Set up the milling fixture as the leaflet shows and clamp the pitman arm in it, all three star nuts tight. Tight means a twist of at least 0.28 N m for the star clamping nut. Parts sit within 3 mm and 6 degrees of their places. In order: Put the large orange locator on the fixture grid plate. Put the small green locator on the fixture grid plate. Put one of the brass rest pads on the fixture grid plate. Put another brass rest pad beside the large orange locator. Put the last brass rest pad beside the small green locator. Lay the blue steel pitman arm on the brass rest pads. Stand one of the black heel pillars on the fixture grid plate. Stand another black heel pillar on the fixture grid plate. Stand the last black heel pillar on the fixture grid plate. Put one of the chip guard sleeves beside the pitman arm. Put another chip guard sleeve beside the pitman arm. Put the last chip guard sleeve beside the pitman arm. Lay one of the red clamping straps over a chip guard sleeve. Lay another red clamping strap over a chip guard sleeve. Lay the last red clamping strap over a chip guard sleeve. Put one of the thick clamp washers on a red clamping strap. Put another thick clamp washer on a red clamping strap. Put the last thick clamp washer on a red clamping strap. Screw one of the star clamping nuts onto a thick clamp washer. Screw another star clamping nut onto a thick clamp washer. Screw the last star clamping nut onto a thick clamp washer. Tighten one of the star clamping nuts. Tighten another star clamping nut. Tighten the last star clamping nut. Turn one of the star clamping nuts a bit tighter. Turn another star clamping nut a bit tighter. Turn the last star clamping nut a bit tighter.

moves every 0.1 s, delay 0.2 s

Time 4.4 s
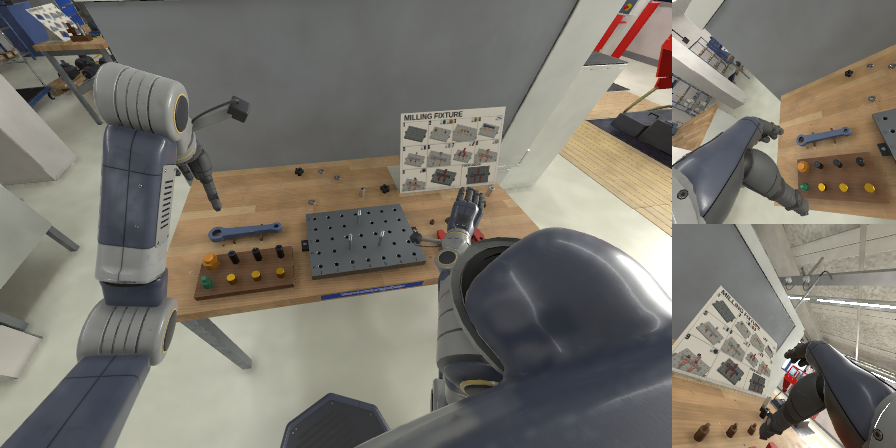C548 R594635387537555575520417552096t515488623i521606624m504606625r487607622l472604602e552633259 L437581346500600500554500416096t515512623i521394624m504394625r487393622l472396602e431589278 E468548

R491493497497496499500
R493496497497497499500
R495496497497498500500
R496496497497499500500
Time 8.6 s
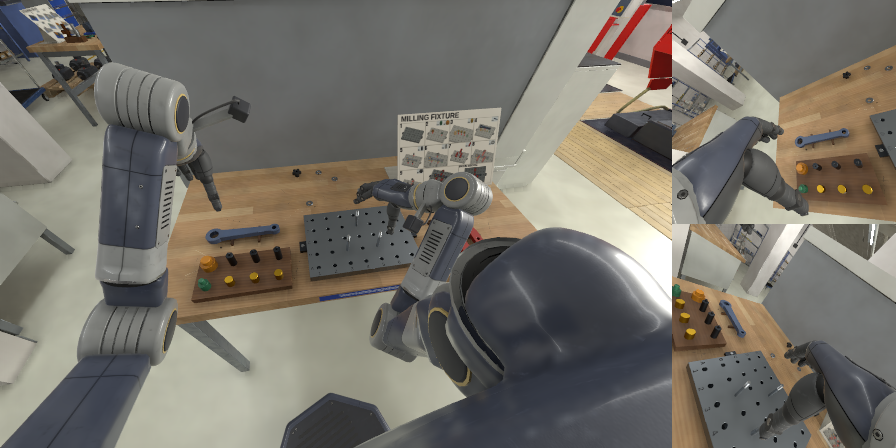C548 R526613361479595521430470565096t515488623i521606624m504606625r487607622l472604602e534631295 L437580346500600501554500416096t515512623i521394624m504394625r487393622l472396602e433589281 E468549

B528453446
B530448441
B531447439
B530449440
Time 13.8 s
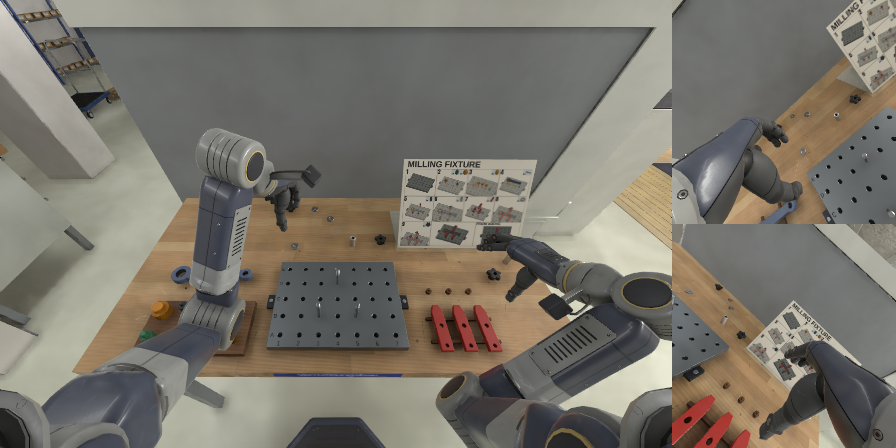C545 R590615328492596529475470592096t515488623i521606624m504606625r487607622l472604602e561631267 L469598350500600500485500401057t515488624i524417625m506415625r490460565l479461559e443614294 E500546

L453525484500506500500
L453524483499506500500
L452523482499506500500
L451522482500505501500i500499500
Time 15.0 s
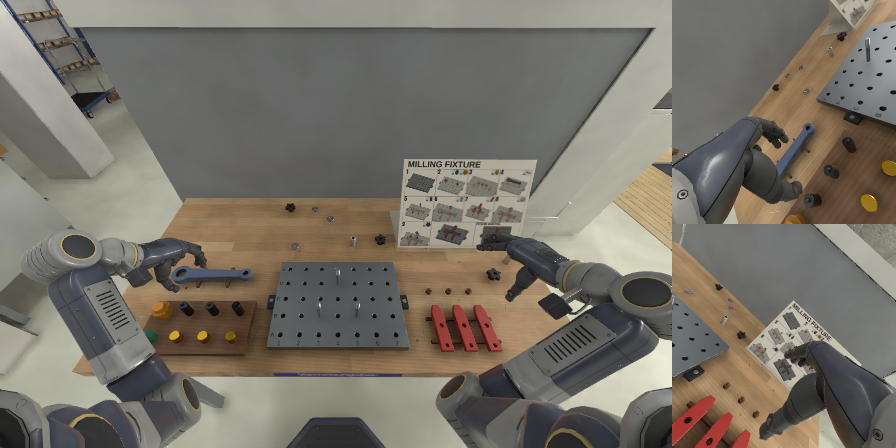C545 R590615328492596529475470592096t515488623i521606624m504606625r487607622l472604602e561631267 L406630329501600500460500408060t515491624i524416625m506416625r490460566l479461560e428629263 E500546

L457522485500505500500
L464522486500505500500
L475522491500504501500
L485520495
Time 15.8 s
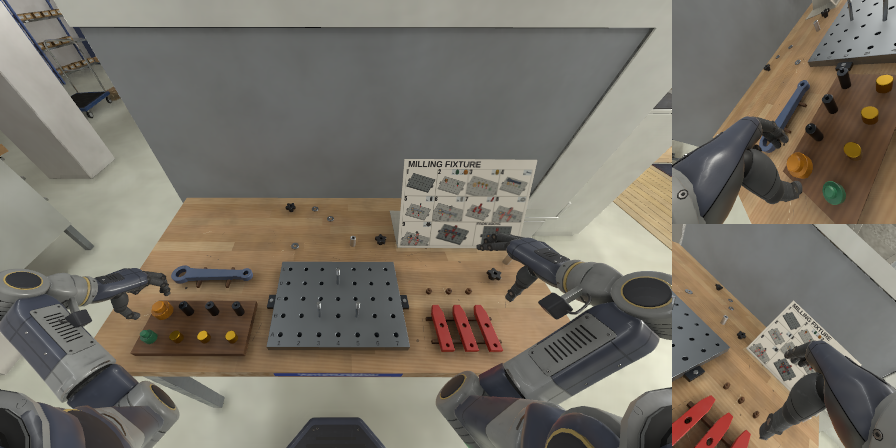C545 R590615328492596529475470592096t515488623i521606624m504606625r487607622l472604602e561631267 L383646322500600500451500413060t515491624i524416625m506416625r490460566l479461560e422627260 E500546

hold
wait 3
L501499498
hold
hold
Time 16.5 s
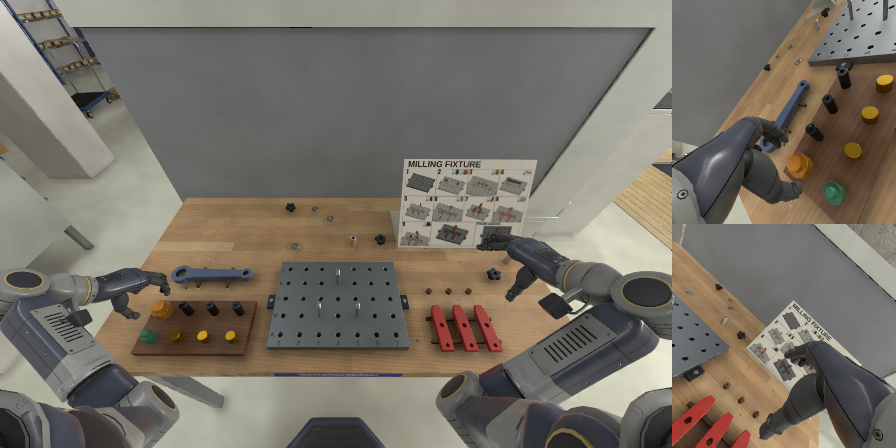C545 R590615328492596529475470592096t515488623i521606624m504606625r487607622l472604602e561631267 L383646322500600500451500413060t515491624i524416625m506416625r490460566l479461560e422627260 E500546

hold
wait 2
L500505502
L499511505
L499509504
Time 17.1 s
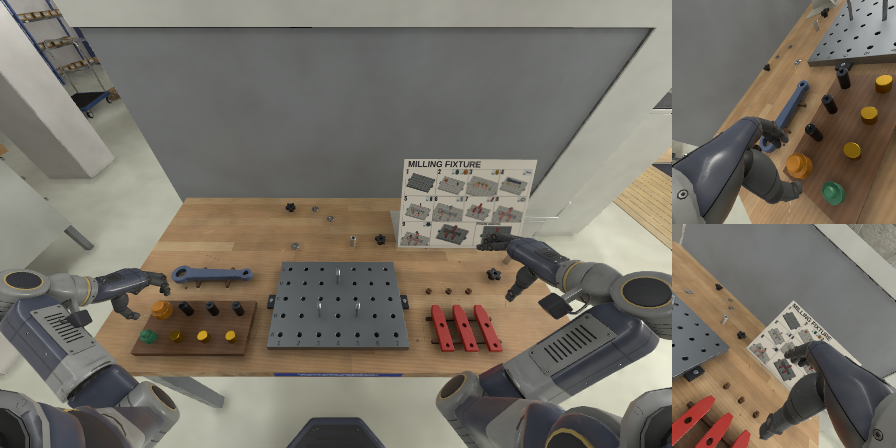C545 R590615328492596529475470592096t515488623i521606624m504606625r487607622l472604602e561631267 L383647322500600500451500413060t515491624i524416625m506416625r490460566l479461560e422627260 E500546

L499505502
L499507500
L500512499
L500515499
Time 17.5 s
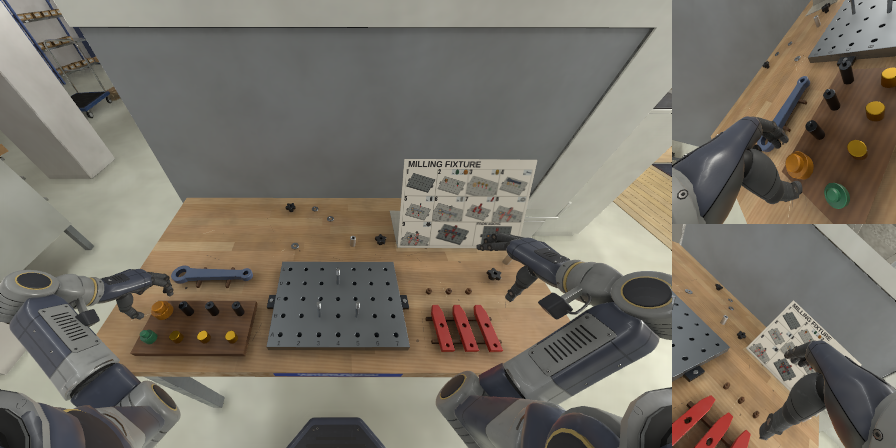C545 R590615328492596529475470592096t515488623i521606624m504606625r487607622l472604602e561631267 L382651324500600500451500413060t515491624i524416625m506416625r490460566l479461560e422628260 E500546

L500515499
L500513499
L500510499
hold
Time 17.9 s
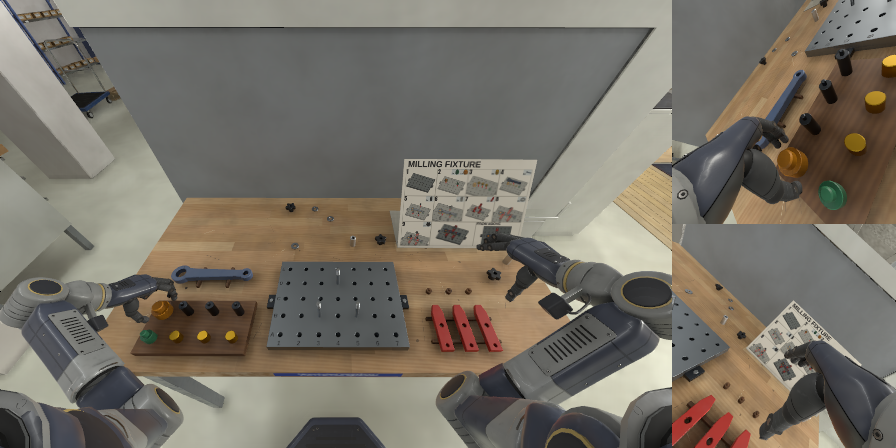C545 R590615328492596529475470592096t515488623i521606624m504606625r487607622l472604602e561631267 L382658324500600500451500413060t515491624i524416625m506416625r490460566l479461560e424628259 E500546

hold
L501499499
hold
Lt500496500i500504500m500504500
Lt500495500i500505500m500505500
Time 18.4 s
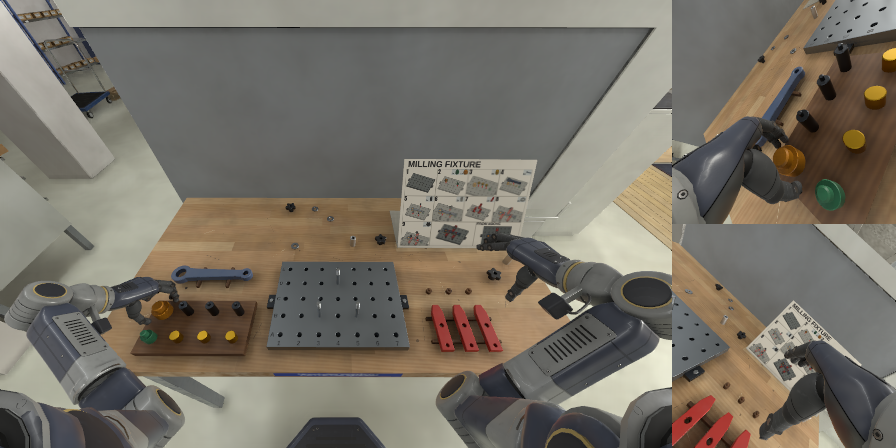C545 R590615328492596529475470592096t515488623i521606624m504606625r487607622l472604602e561631267 L382659324500600500451500413060t515491624i524416625m506416625r490460566l479461560e424629259 E500546

Lt500495500i500505500m500505500
Lt500496500i500505500m501505500
Lt500496500i500505500m501505500
Lt500496500i500505500m500505500
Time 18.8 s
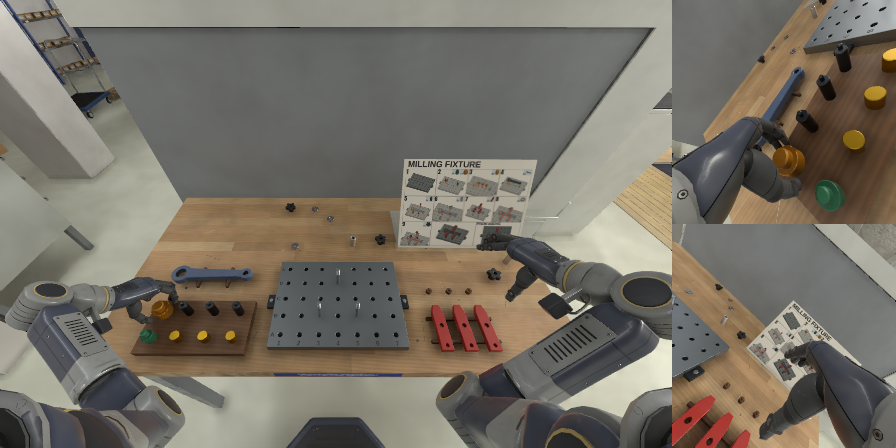C545 R590615328492596529475470592096t515488623i521606624m504606625r487607622l472604602e561631267 L382659324500600500451500413051t515486624i524421625m506421625r490460566l479461560e424629259 E500546

Lt500496500i500505500m500505500
Lt500496500i500505500m500505500
Lt500496500i500501500m500505500
Lt500497499i500502499m500501499
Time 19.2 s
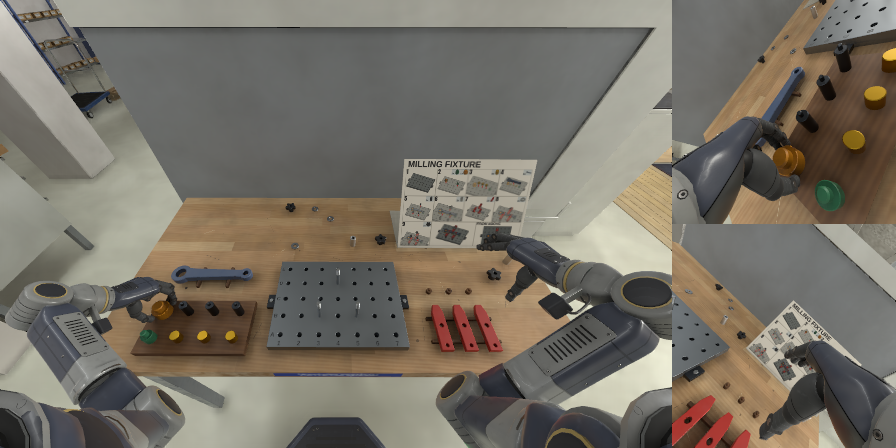C545 R590615328492596529475470592096t515488623i521606624m504606625r487607622l472604602e561631267 L382659324500600500451500413040t515482625i524427626m507428626r490460566l479461560e424629259 E500546

Lt500491498i499505499m500504498r500500498l500500498
Lt501484497i499508499m500507498r500500497l501500497
Lt501483497i499509499m499508498
L500499499t501483497i499510499m499509498r500500497l501499497
Li499510498r500500497
Lr500500497l500500498
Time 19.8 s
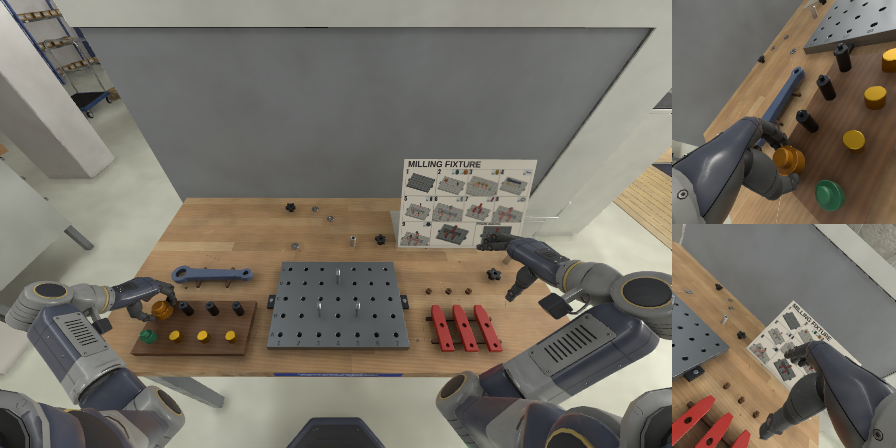C545 R590615328492596529475470592096t515488623i521606624m504606625r487607622l472604602e561631267 L382659324500600500451500413037t515480624i524427626m506429625r490460563l479461557e424629259 E500546

Lr500500497l500500498
L500498499
L500495499r500499497l500499498
L500490499
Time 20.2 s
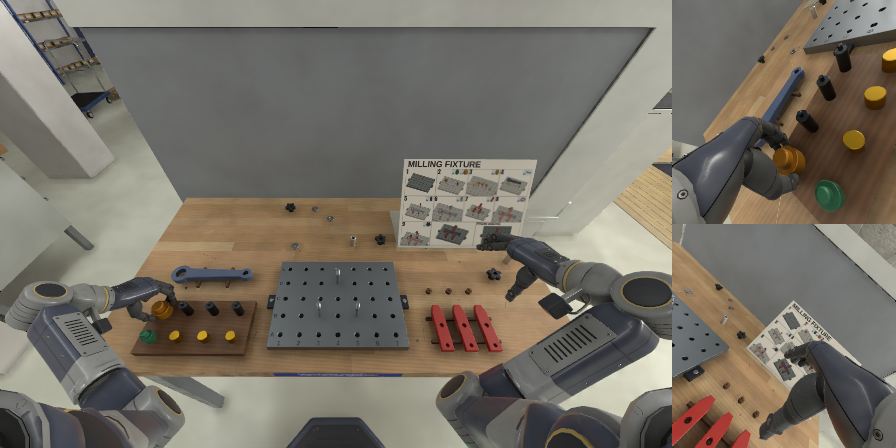C545 R590615328492596529475470592096t515488623i521606624m504606625r487607622l472604602e561631267 L382659324500600500451500413037t515480624i524428626m506429625r490460560l479460554e424629259 E500546

L501484500
L502481499r500499498l500499498
L504475497
L507472493
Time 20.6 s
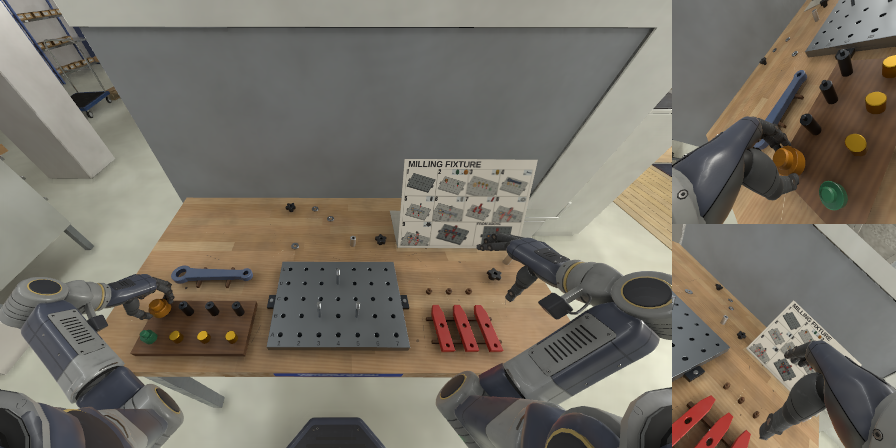C545 R590615328492596529475470592096t515488623i521606624m504606625r487607622l472604602e561631267 L383654324500600500451500413037t515480624i524428626m506429625r490459557l478459552e423628260 E500546

L517474485r499499499
L528479476
L536484471
L541488471
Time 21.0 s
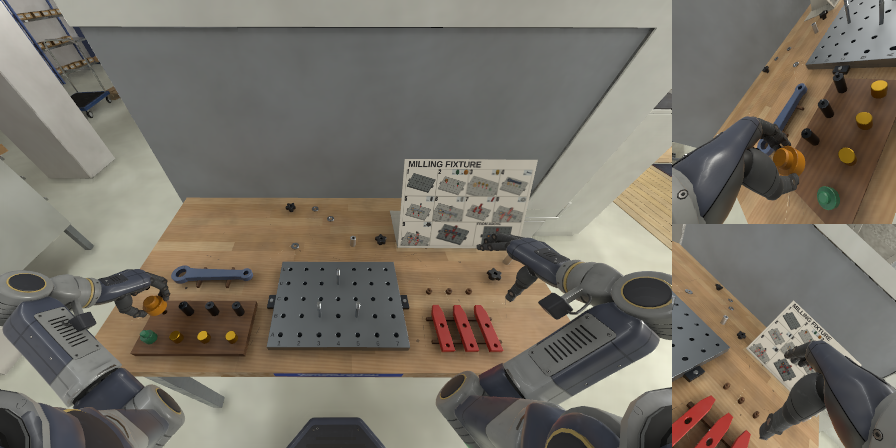C545 R590615328492596529475470592096t515488623i521606624m504606625r487607622l472604602e561631267 L390644318500600500451500413037t515480624i524428626m506429625r490458556l478459551e427630258 E500546

L545490477
L548492486
L550493496
L552494503
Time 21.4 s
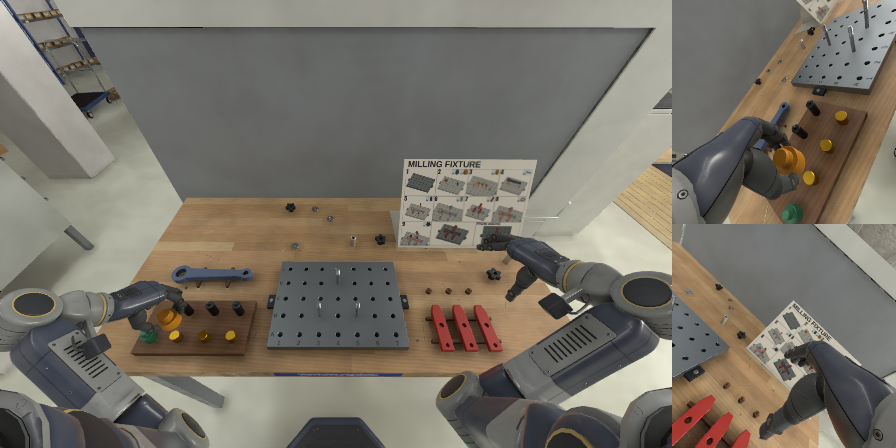C545 R590615328492596529475470592096t515488623i521606624m504606625r487607622l472604602e561631267 L408639309499600500451500413037t515480624i524428626m506429625r490458556l478459551e439634250 E500546

L551495509
L549495514
L547494516500500499500
L547495517
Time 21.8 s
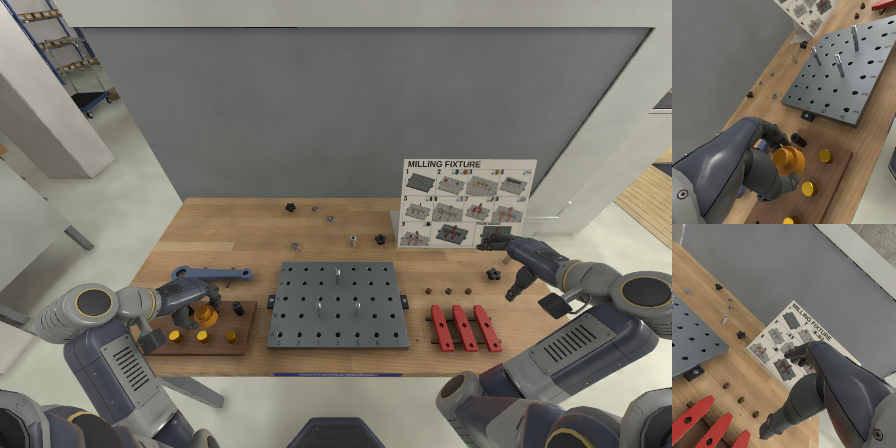C545 R590615328492596529475470592096t515488623i521606624m504606625r487607622l472604602e561631267 L430638313499600500451499413037t515480624i524428625m506429625r490458556l478459551e446635244 E500546

L547496517
L546496516
L547495518
L548496520
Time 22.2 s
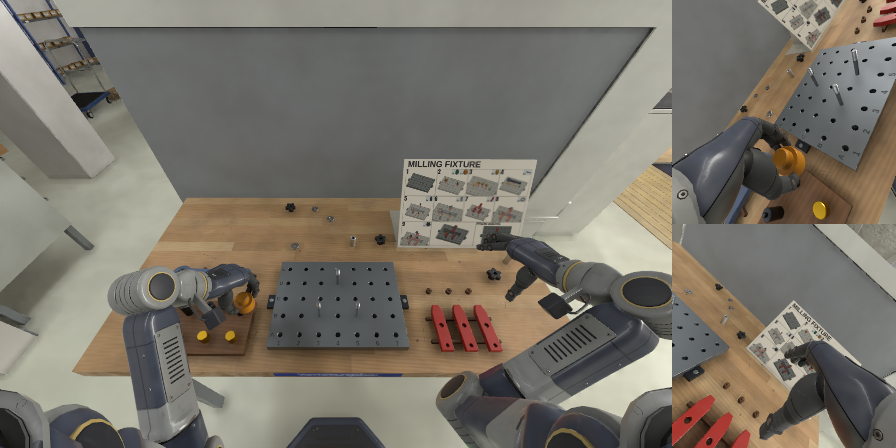C545 R590615328492596529475470592096t515488623i521606624m504606625r487607622l472604602e561631267 L451636321500600499451499413037t515480624i524428625m506429625r490458556l478459551e446635244 E500546

L546503519
L542512516
L533522511
L523529507
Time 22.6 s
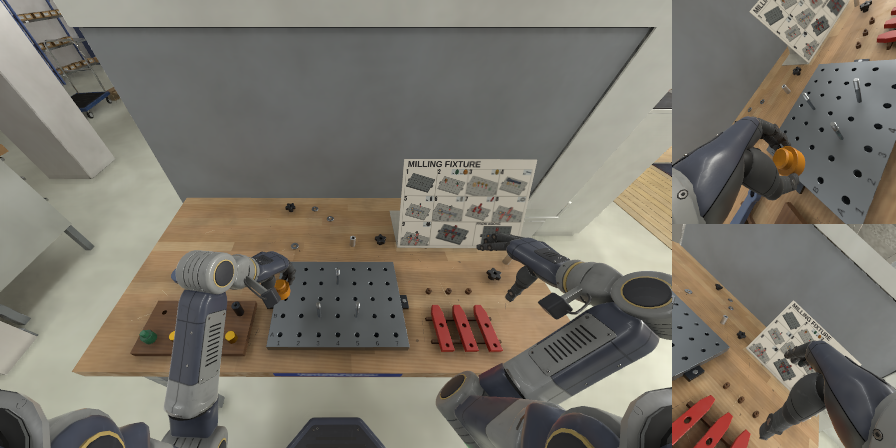C545 R590615328492596529475470592096t515488623i521606624m504606625r487607622l472604602e561631267 L471638330500600499451499413037t515480624i524428625m506429625r490458556l478459551e445635250 E500546

L512531503
L503527502
L500516501
hold
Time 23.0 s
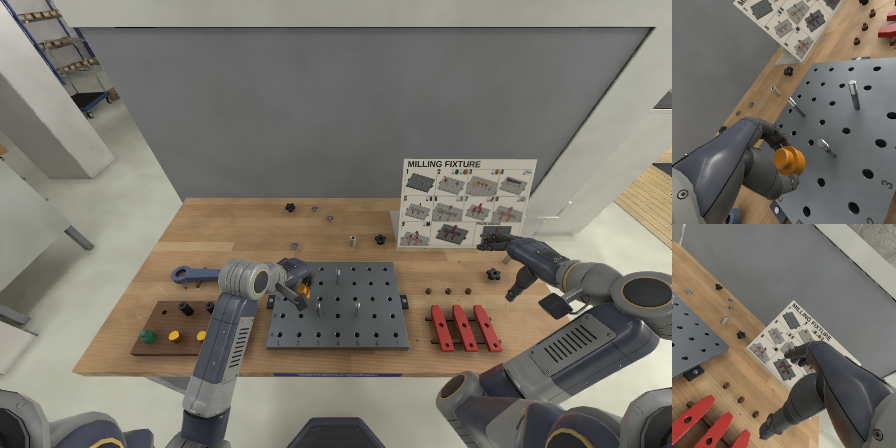C545 R590615328492596529475470592096t515488623i521606624m504606625r487607622l472604602e561631267 L478651333500600499451500413037t515480624i524428625m506429625r490458556l478459551e446635245 E500546

hold
hold
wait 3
L498498499
hold
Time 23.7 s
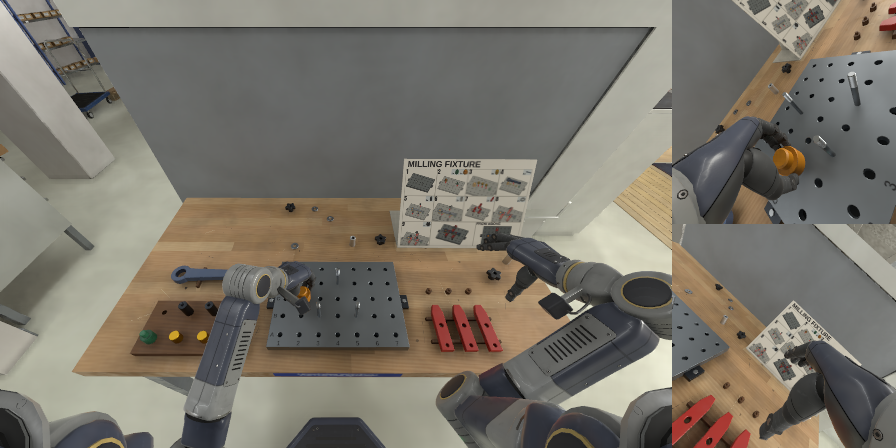C545 R590615328492596529475470592096t515488623i521606624m504606625r487607622l472604602e561631267 L478653333500600500451500413037t515480624i524428625m506429625r490458556l478459551e447635244 E500546

hold
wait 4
L499499501
L498500504500500499500
L498500504
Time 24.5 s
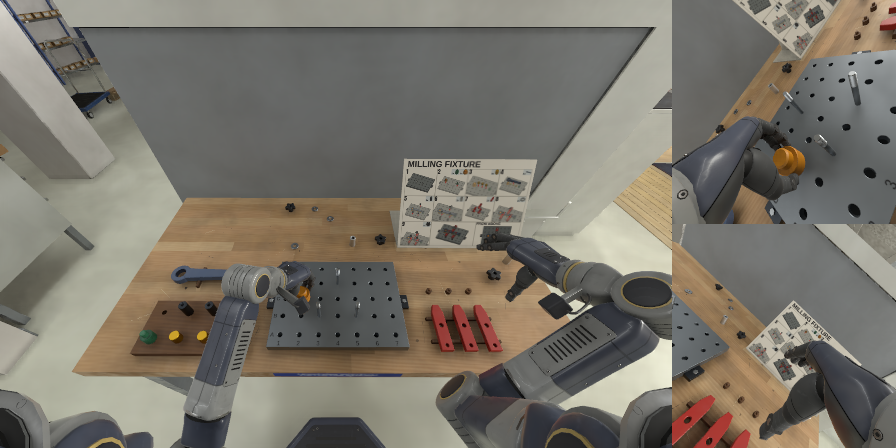C545 R590615328492596529475470592096t515488623i521606624m504606625r487607622l472604602e561631267 L477653333500600500451500413037t515480624i524428625m506429625r490458556l478459551e447635244 E500546

L499501502
L499501500
L499502499
L500503499
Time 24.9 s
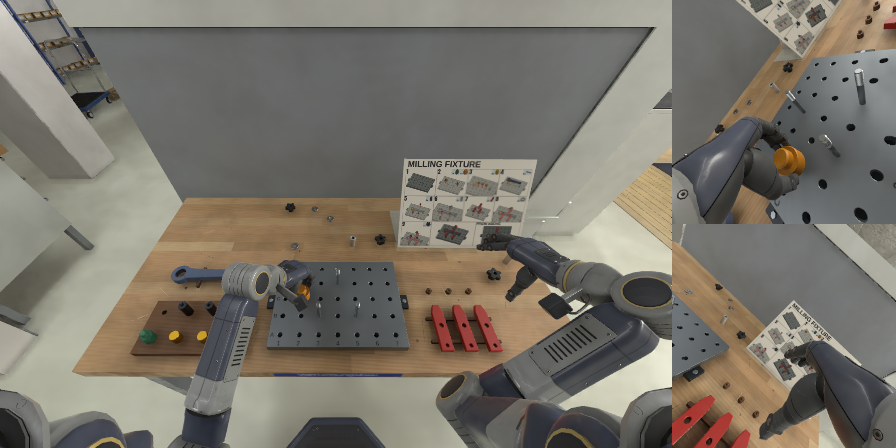C545 R590615328492596529475470592096t515488623i521606624m504606625r487607622l472604602e561631267 L477654335501600500451500413037t515480624i524428625m506429625r490458556l478459551e446635245 E500546

L500504499
L500502499
hold
hold
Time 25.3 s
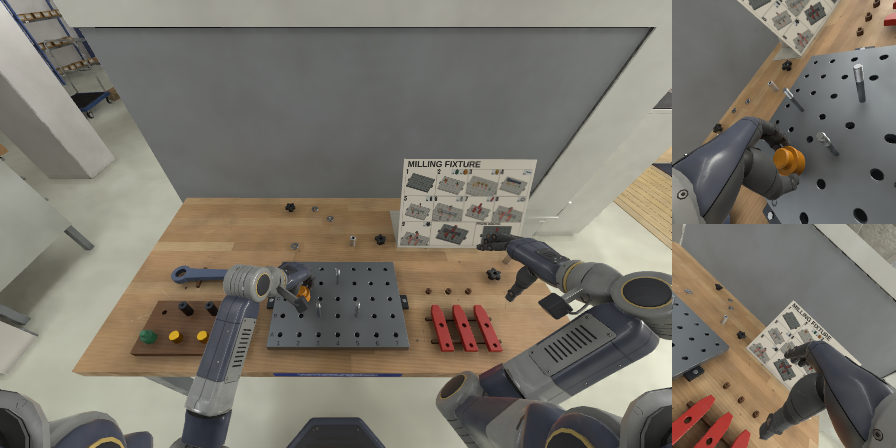C545 R590615328492596529475470592096t515488623i521606624m504606625r487607622l472604602e561631267 L477656335501600499451500413037t515480624i524428625m506429625r490458556l478459551e447635244 E500546

L500502499
L500506499
Li498510498m501508497r500499500
hold
hold
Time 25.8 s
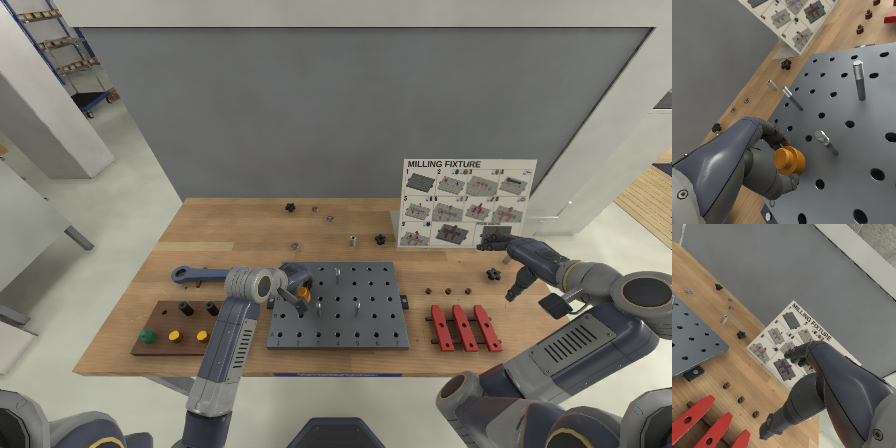C545 R590615328492596529475470592096t515488623i521606624m504606625r487607622l472604602e561631267 L477658335501600499451500413037t515480624i524428625m506429625r490458556l478459551e447635243 E500546

hold
hold
R511493500498498499500 L500499499t501491499i499505499m500504499
R524487501495496498500 Lt500499500i500500501m500501500
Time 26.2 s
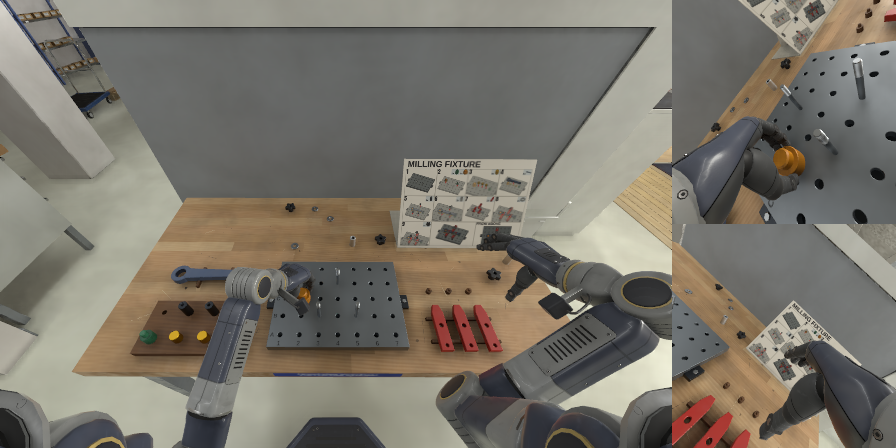C545 R590615328492596529475470592096t515488623i521606624m504606625r487607622l472604602e561631267 L477658335501600500451500413037t515480624i524428625m506429625r490457556l478459551e447635243 E500546

R535489502493495498500e542483519 L500498499t500501500i500498500m500498500
R542494502492495497500e553485499 L499497498t500502500i500497500m500497500
R546497501492495497500e554483493 L499497498t500503500i500496500m500496500
R545496502493495497500e549479496 L500496498t500507500i500493500m500492500r500501502l500501501
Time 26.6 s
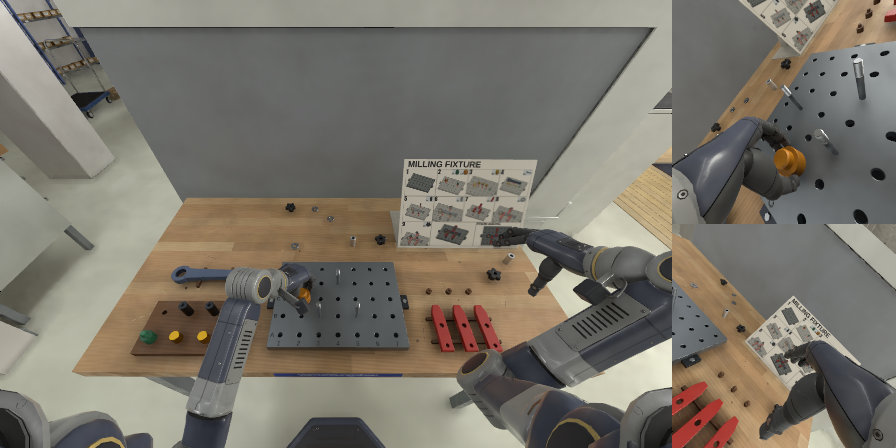C545 R604611329494598519468480593096t515488623i521606624m504606625r487607622l472604602e577625274 L477658335501600500451500413041t515483625i524426626m506427626r490457556l478459551e447635243 E500546

R544495504493494497500e543475500 L500486499t500508500i500491500m500490500r500500504l501503503
R544495506493494497500e541472500 L497477499r500501503l501502505
R543495505493495496500e541470494 L488473497500501500500r500502506
R540496503494496497500e538470490 L477474493499503500500l500500502
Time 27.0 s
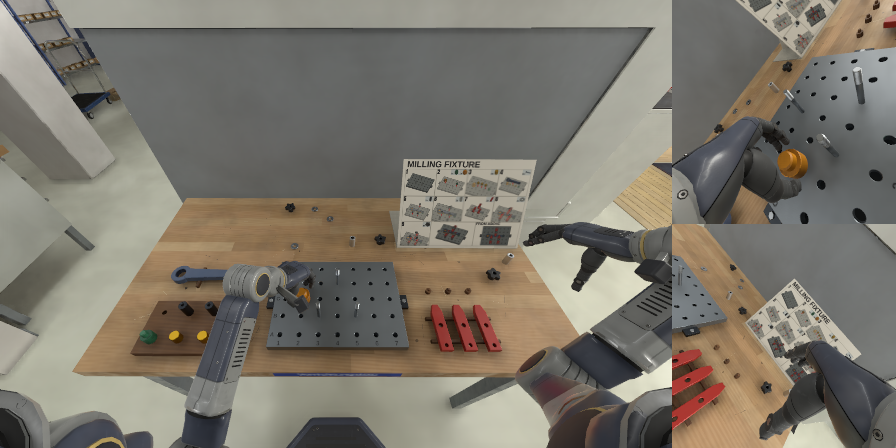C545 R624610331497600507459493591096t515488623i521606624m504606625r487607622l472604602e597614274 L477652335501600500451500413058t515490625i524417626m506417626r490458559l479461554e446635246 E500546

R525497500496498498500e523480492 L464483488500506500500r500500503l500499503
L453493485500508500500r500500502
L448497484500508500500r500500502l500500503
L448498485500508500500
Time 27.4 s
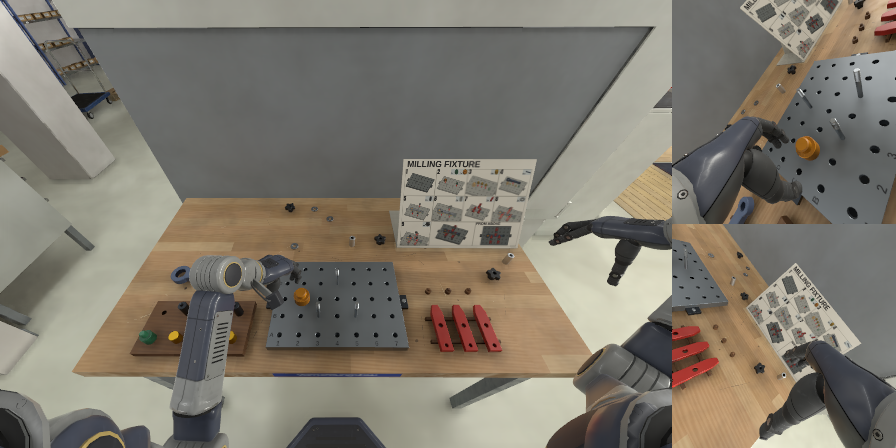C545 R636609332499600499455500589096t515488623i521606624m504606625r487607622l472604602e608605271 L462644330501600500444500417060t515491625i524416626m506416626r490459564l478460558e445635246 E500546

L450500485499508500500r500500501
L450501486499508500500r500500501
L449500486500508501500e486498509
L449500485500508501500l501500500
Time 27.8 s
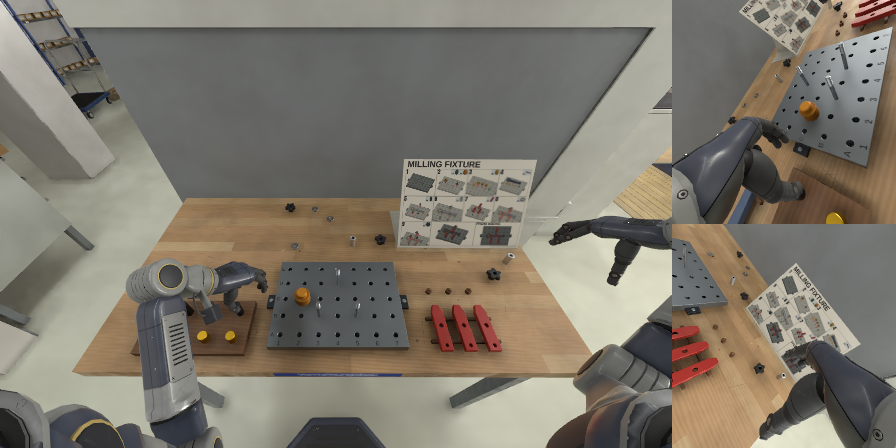C545 R636609332500600500455500589096t515488623i521606624m504606625r487607622l472604602e608606271 L441644324501600500435501424060t515491625i524416626m506416626r490460566l478461559e444635248 E500546

L450500483500507500500
L451499483500507500500
L453497486499508501500
L456496490500507501500e463491504
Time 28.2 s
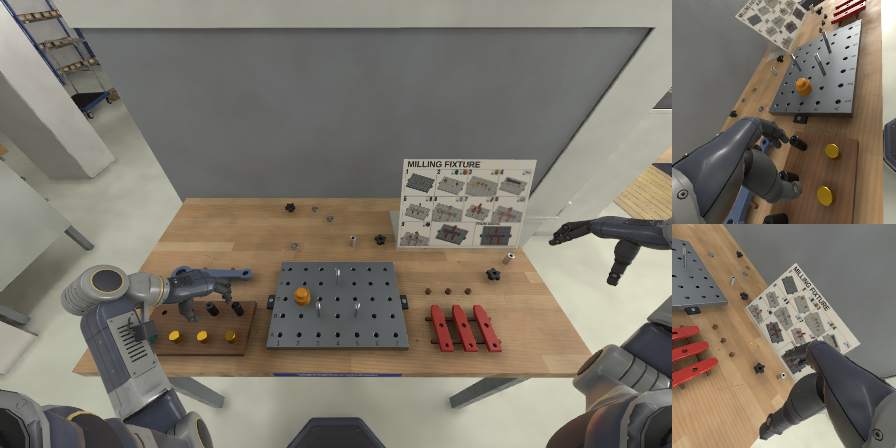C545 R636609332500600500455500589096t515488623i521606624m504606625r487607622l472604602e608606271 L419644317501600501427501432060t515491625i524416626m506416626r490460566l479461559e436634252 E500546

L455496489500507500500e454487491
L452498485500507500500e452484485
L452499483500507500500e457482485
L455500484500507500500e463481488
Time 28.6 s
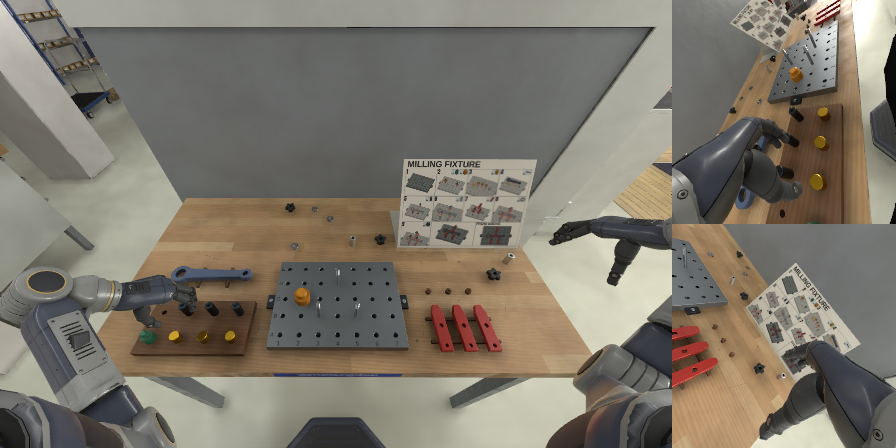C545 R636609332500600500455500589096t515488623i521606624m504606625r487607622l472604602e608606271 L399643311500600500419501441060t515491625i524416626m506416626r490460566l479461559e419628249 E500546

L465505488500506501500e473484490
L477512493500504501500e483490490
L488511496e491495493
hold
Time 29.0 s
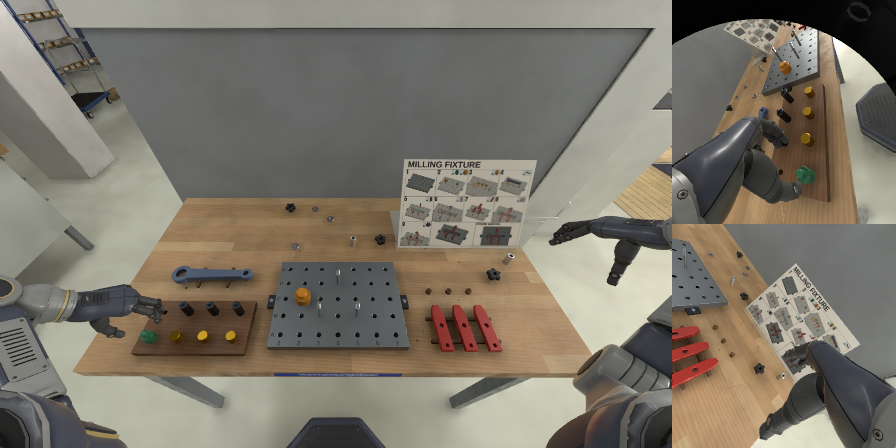C545 R636609332500600500455500589096t515488623i521606624m504606625r487607622l472604602e608606271 L384645306500600500414500448060t515491625i524416626m506416626r490460566l479461559e407622245 E500546

hold
L500500499
hold
hold
L499505499t500499500m500502500
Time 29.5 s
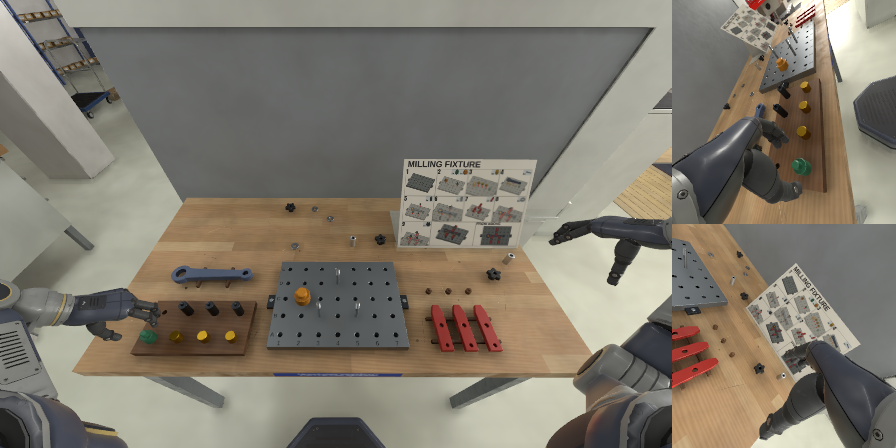C545 R636609332500600500455500589096t515488623i521606624m504606625r487607622l472604602e608606271 L383647306500600500414500449060t515491625i524416626m506416626r490460566l479461559e406621244 E500546

L499511500t500496500i500504500m500505500e499499496
L500515500m500505500e498498494
L500516499t500496500m500505500e500500495
L500516499t500496500i500505500m500504500
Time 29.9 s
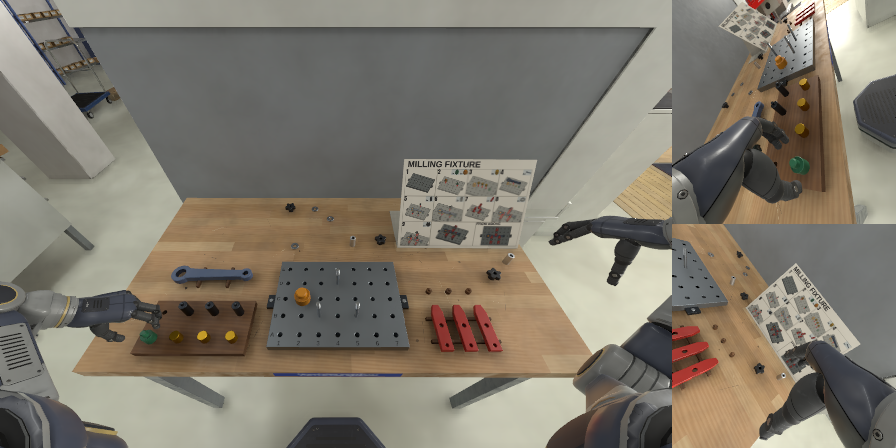C545 R636609332500600500455500589096t515488623i521606624m504606625r487607622l472604602e608606271 L383651306500600500414500449054t515489625i524419626m506420626r490460566l479461559e406621242 E500546

L501516500500500500500t500496500
L501513500t500496500
L500511499t500496499i500503499m500502499r500500499
Lt500498500i500501500m500500499r500501500
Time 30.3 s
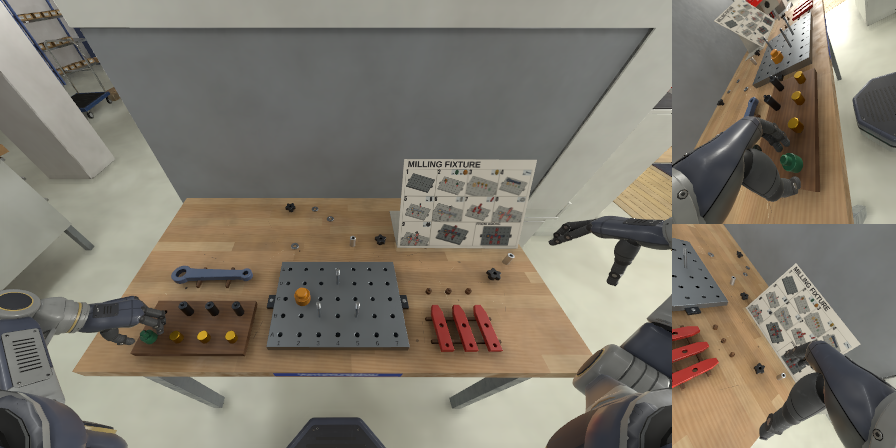C545 R636609332500600500455500589096t515488623i521606624m504606625r487607622l472604602e608606271 L383658306500600500414500449046t515484625i524423626m506424626r490460566l479461559e407622241 E500546

Lm500499500r500501500
Li500499500r500500501
L500500499
hold
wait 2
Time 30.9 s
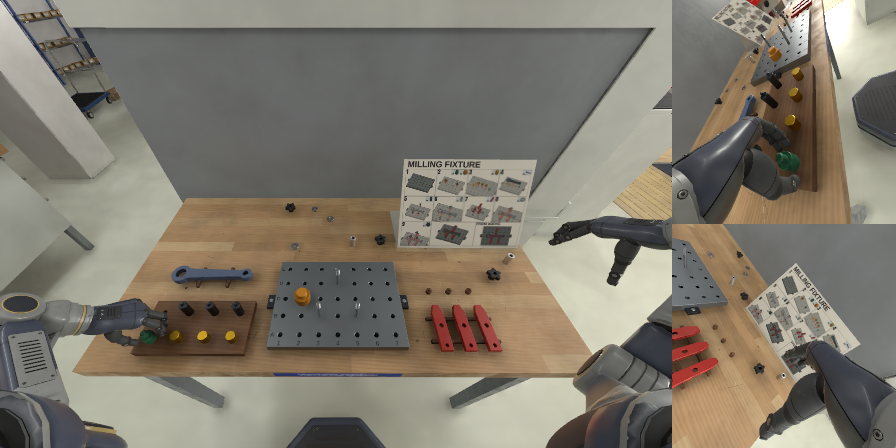C545 R636609332500600500455500589096t515488623i521606624m504606625r487607622l472604602e608606271 L383659306500600500414500449044t515482625i524424625m506423625r490460567l479461559e408623241 E500546

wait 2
Lt500491500i500509500m500509500
Lt500488500i500512500m500512500
Lt500495500i500505500m500506500r500500499
Lt500494498i499503499m500503499
Lt501489497i499504499m500503498r500500497l500500498
Lt501482495i499509498m500508497r500500497l500500497
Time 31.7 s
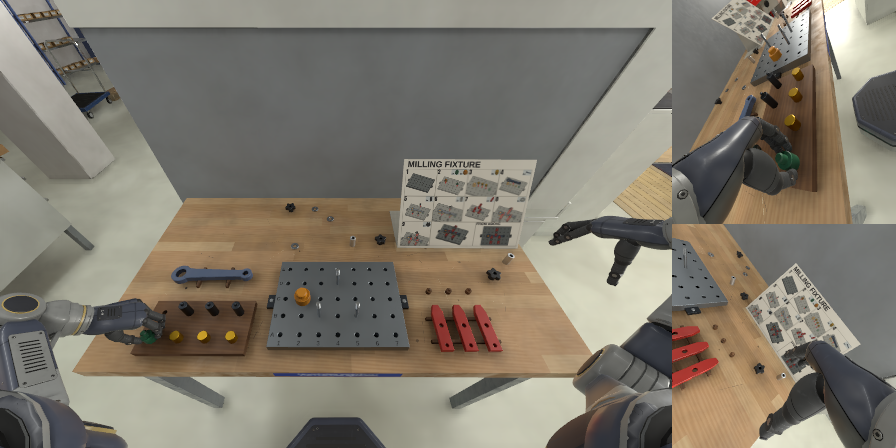C545 R636609332500600500455500589096t515488623i521606624m504606625r487607622l472604602e608606271 L383659306500600500414500449026t515474625i524433625m506433625r490460566l479461559e408623241 E500546

Lr500500497
L501500500r500500497l501499497
Lr500500497
Lr500500497l501499498
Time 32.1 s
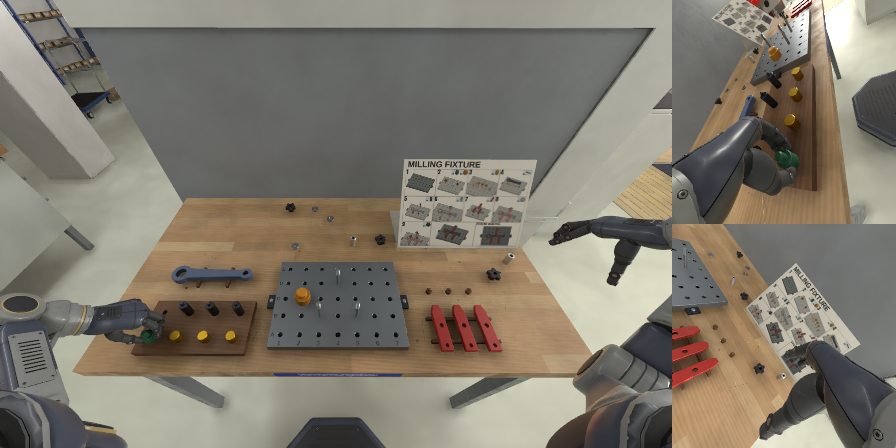C545 R636609332500600500455500589096t515488623i521606624m504606625r487607622l472604602e608606271 L383659306500600500414500449021t515471624i524435625m506435624r490460563l479461556e408623241 E500546

Lr500500497l500500498
hold
Lt502484495r500499497l500500498
L500497499
L500493499
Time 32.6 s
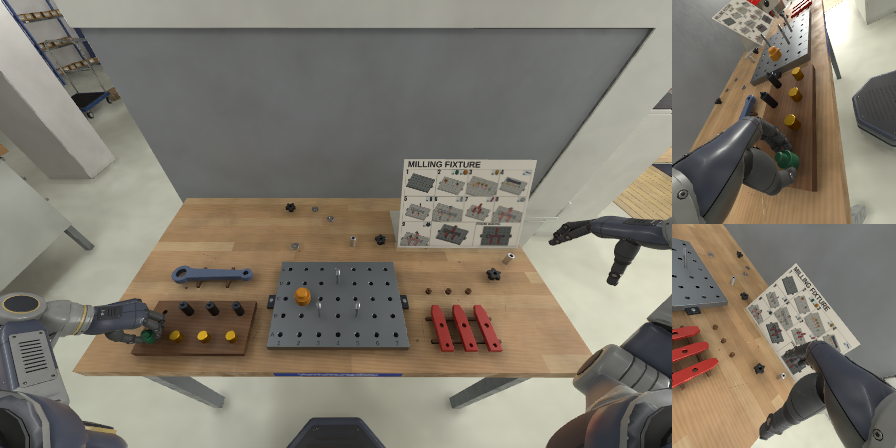C545 R636609332500600500455500589096t515488623i521606624m504606625r487607622l472604602e608606271 L383659306500600500414500449021t515471624i524435625m507435624r490460559l479460553e408623242 E500546

L500488500r499499499l500499499
L500484499
L502480499
L505475499r500498499
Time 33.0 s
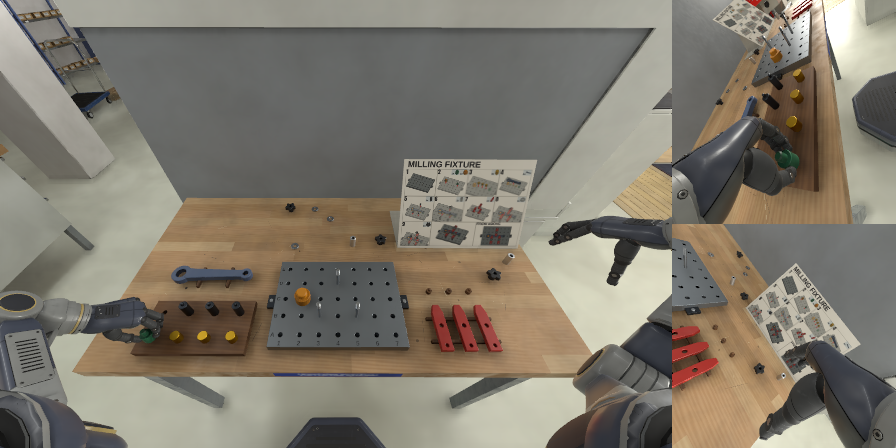C545 R636609332500600500455500589096t515488623i521606624m504606625r487607622l472604602e608606271 L383656306500600500414500449021t515470624i524435625m507435625r490459557l479459552e407622242 E500546

L517475501e495497495
L534481504e504503493
L547487507e515510498
L554490510
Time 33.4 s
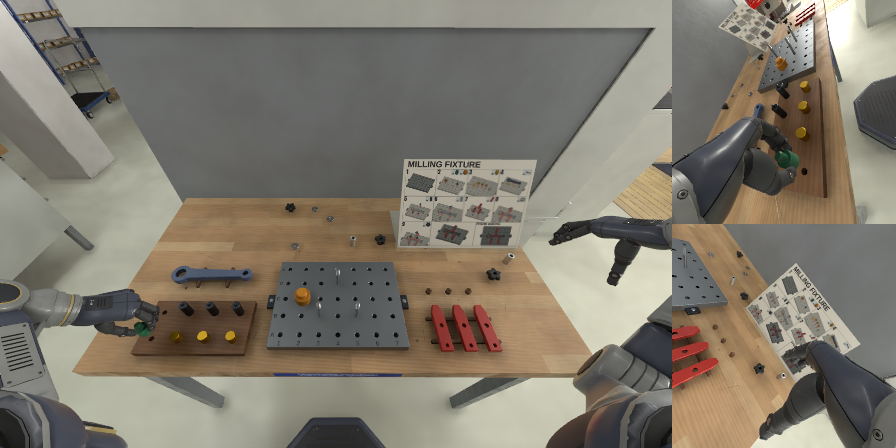C545 R636609332500600500455500589096t515488623i521606624m504606625r487607622l472604602e608606271 L388646307499600500414499449021t516470624i524435625m507435625r490457556l478459551e407622240 E500546

L555491511e516510502
L555492510e511506500
L553492509500500499500e511506502
L550492508
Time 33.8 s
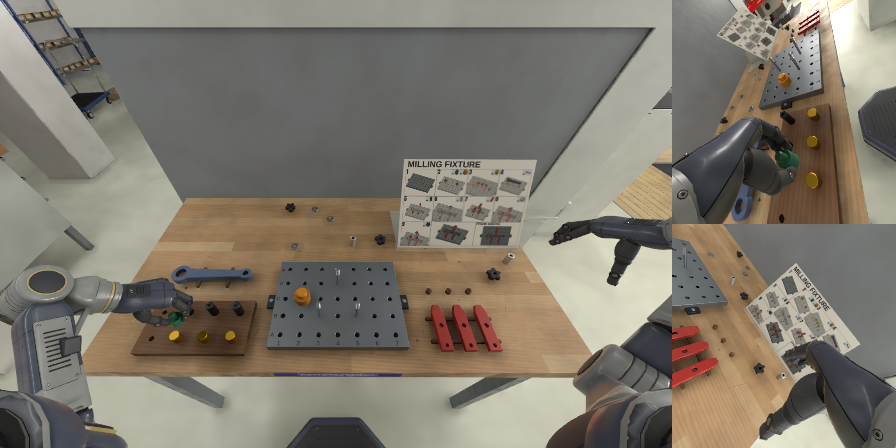C545 R636609332500600500455500589096t515488623i521606624m504606625r487607622l472604602e608606271 L411642312499600500414499449021t516470624i524435625m507435625r490457556l478459551e414626240 E500546

L550492507
L552492506
L554492506
L554491508
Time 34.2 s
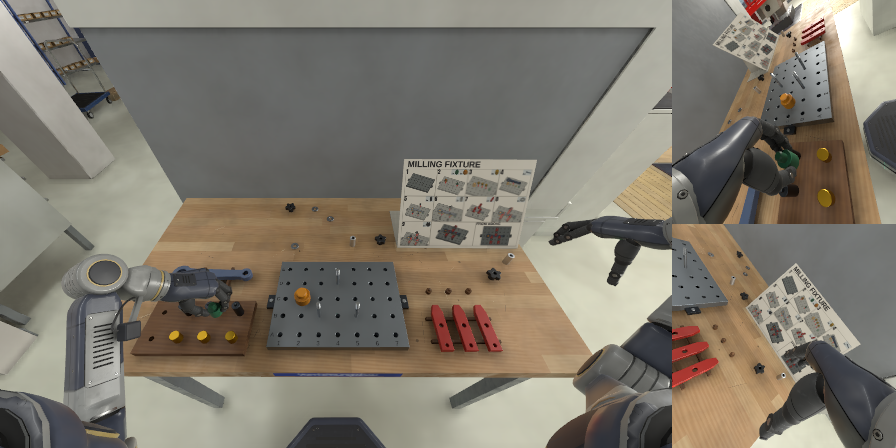C545 R636609332500600500455500589096t515488623i521606624m504606625r487607622l472604602e608606271 L434639316500600500414499449021t516470624i524435625m507435625r490457556l478459551e420629244 E500546

L554491509e499498517
L554492508e497496521
L553493508e499496525
L552493509e499494530
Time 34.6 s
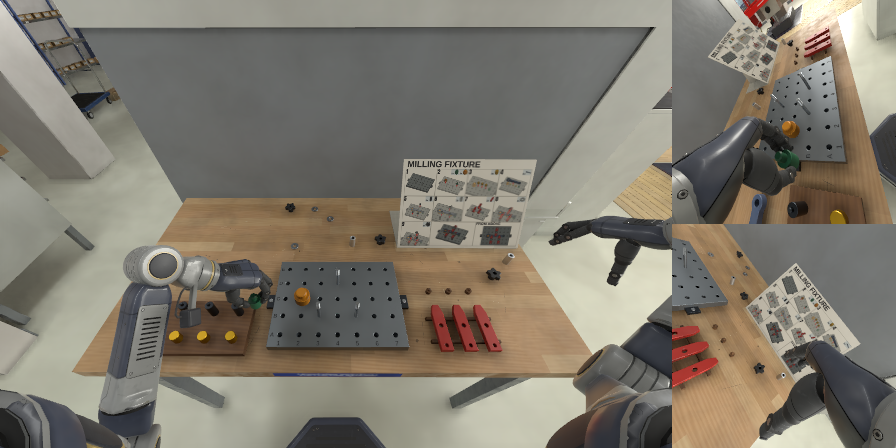C545 R636609332500600500455500589096t515488623i521606624m504606625r487607622l472604602e608606271 L458636320500600499414499449021t516470624i524435625m507435625r490457556l478459551e420629251 E500546

L553494510e502492534
L555494510e509492537
L555494510
L554494510
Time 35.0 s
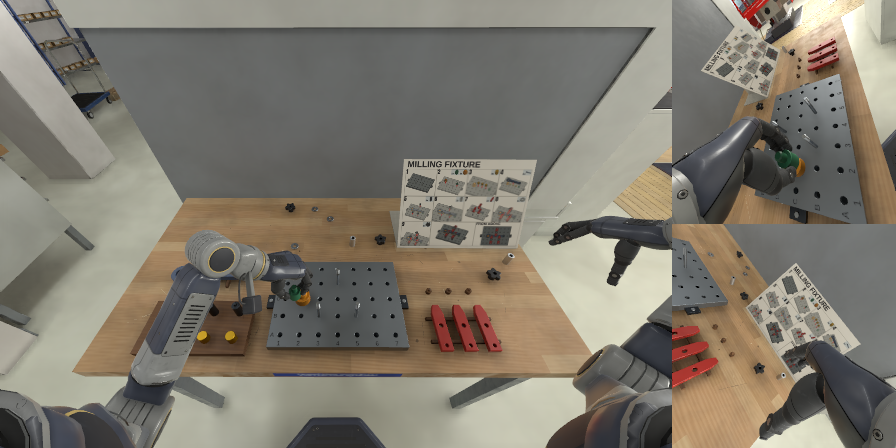C545 R636609332500600500455500589096t515488623i521606624m504606625r487607622l472604602e608606271 L482633325500600499414499449021t516470624i524435625m507434625r490457556l478459551e421625266 E500546

L552494510
L550496509
L548504508
L544516508
